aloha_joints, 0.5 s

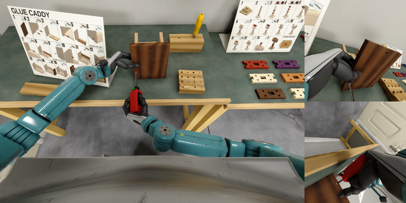R joints 26 18 -80 106 -39 -44 -38, 403 68 860, 99 8 -10, -11 92 -38, 35, tips 6 23 123, 22 71 125, 5 76 126. L joints 32 31 -40 89 69 -24 43, 560 72 910, 8 -90 -42, -100 -9 0, 11, tips 15 -39 122, 22 -64 126, 3 -65 126. Torso joints 328. Base. Head 0 62. Camera 125 0 1365, 47 0 -88, 0 -100 0
[0.559, 0.543, -0.702, 1.552, 1.199, -0.414, 0.756, 0.11, 0.015, -0.039, 0.122, 0.022, -0.064, 0.126, 0.003, -0.065, 0.126, 0.450, 0.321, -1.388, 1.857, -0.682, -0.766, -0.655, 0.36, 0.006, 0.023, 0.123, 0.022, 0.071, 0.125, 0.005, 0.076, 0.126, 0.328, 0.000, 0.000, 0.000, 0.000, 1.084]

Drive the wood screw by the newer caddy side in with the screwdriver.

[0.564, 0.542, -0.712, 1.548, 1.213, -0.431, 0.750, 0.00, 0.021, -0.077, 0.098, 0.019, -0.028, 0.108, 0.005, -0.044, 0.117, 0.509, 0.265, -1.431, 1.851, -0.590, -0.932, -0.801, 0.21, 0.019, 0.062, 0.108, 0.020, 0.045, 0.117, 0.004, 0.057, 0.120, 0.328, 0.000, 0.000, 0.000, 0.001, 1.083]
